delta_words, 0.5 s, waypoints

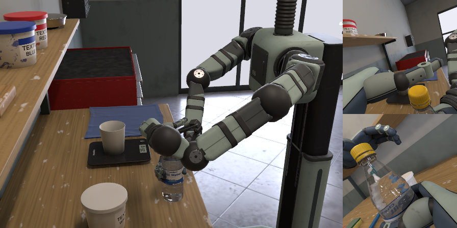R 1 579 909, 14 7 -99, -99 -4 -14, 43, tips 14 9 105, 15 65 104, 3 64 105, -11 67 102. L -31 475 930, 22 72 66, 67 38 -64, 54, tips 89 -12 69, 18 -79 106, 3 -79 105, -10 -79 102. Camera 676, 0 40 92, 100 1 0

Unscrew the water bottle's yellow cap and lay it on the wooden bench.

R left 1 down 3 away 1 tipleft 1 close 15t500549485i502467488m501480492r501491498 L right 1 down 3 away 1 tipaway 0 open 1t499499500m500500500r500500500
